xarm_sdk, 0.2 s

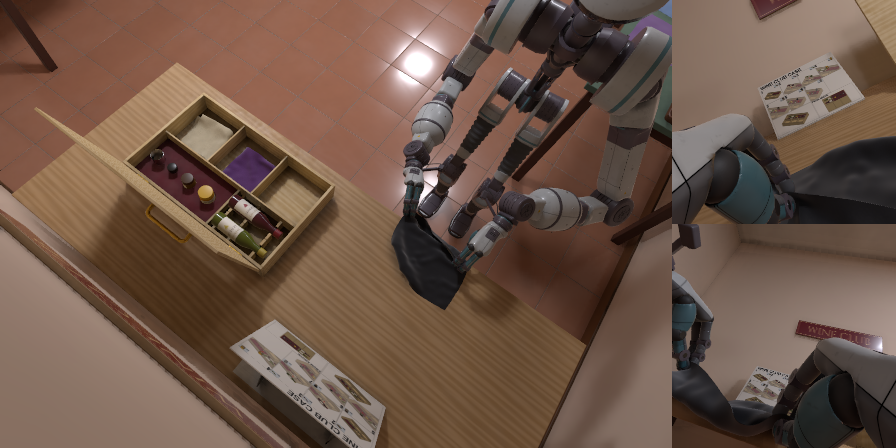R 585 -118 827, 81 41 -43, 47 -1 88, 0, tips 22 50 151, 30 68 153, 6 68 153. L 665 105 875, 49 -13 -86, -87 -5 -49, 0, tips 22 -51 152, 30 -69 154, 6 -71 153. Base. Camera 1333 -40 2197, -37 -17 -91, -58 81 8
right.set_servo_cartesian([584.6, -118.2, 827.3, 115.8, -11.6, 111.4])
right.set_gripper_position(0)
right.move_thumb(21.6, 49.9, 150.8)
right.move_index(29.8, 67.9, 153.5)
right.move_middle(6.2, 68.5, 152.8)
left.set_servo_cartesian([664.9, 105.5, 875.3, -150.2, -8.0, -91.2])
left.set_gripper_position(0)
left.move_thumb(21.6, -51.0, 151.6)
left.move_index(29.7, -69.3, 153.7)
left.move_middle(6.3, -70.9, 153.4)
base.move(0.0, 0.0, 0.0)

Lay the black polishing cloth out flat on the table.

right.set_servo_cartesian([584.6, -118.1, 827.4, 115.8, -11.6, 111.4])
right.move_thumb(22.6, 55.5, 150.1)
right.move_index(29.9, 63.2, 151.6)
right.move_middle(6.2, 67.1, 152.9)
left.set_servo_cartesian([664.8, 105.6, 875.2, -150.2, -8.0, -91.2])
left.set_gripper_position(4)
left.move_thumb(21.6, -51.6, 151.5)
left.move_index(29.7, -68.7, 153.5)
left.move_middle(6.3, -70.2, 153.3)
